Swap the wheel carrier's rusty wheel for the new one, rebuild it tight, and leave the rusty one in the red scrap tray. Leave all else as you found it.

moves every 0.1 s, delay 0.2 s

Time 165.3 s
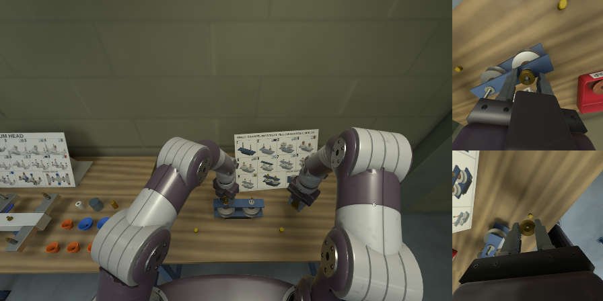C544 R570670342500600500566500425030e559558301 L501682354500600500421500562031e480573312

hold
L499499499500504500500
L499499499501523500500
L499499499501544500500
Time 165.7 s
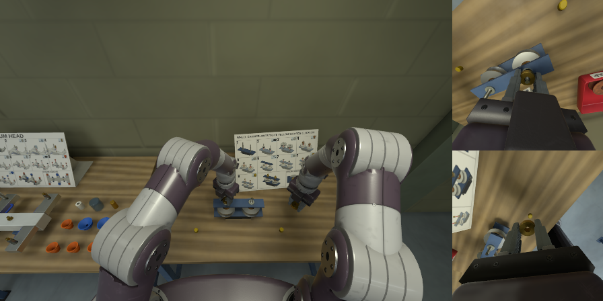C544 R570670342500600500566500425030e559558301 L501682354500600500422500563029e480573312

L499499499501555500500
L499499499501557500500
L499499499501557500500
L499499499501557500500
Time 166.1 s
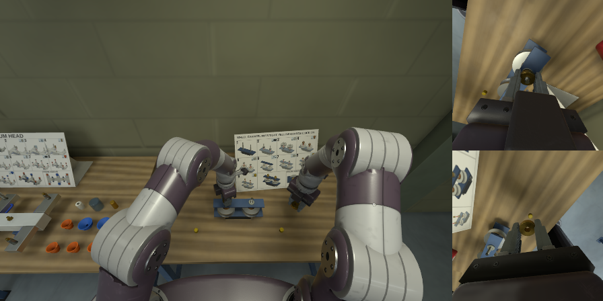C544 R570670342500600500566500425030e559557301 L501682354500600499483501599029e480573312

L499499499501558500500
L499499499501558500500
L499499499501557500500
L499499499502557499500
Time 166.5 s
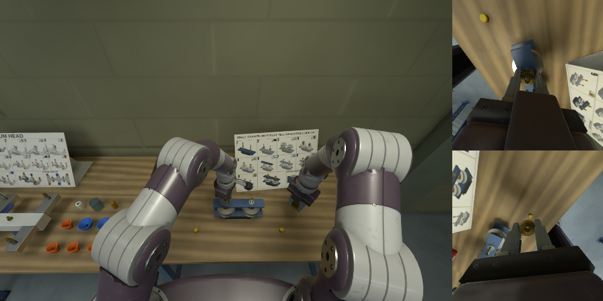C544 R570670342500600500566500425030e559557301 L501682354500600499562501578029e480573312

L499499499502557499500
L499499499501557500500
L499499499501557500500
L499499499501557500500
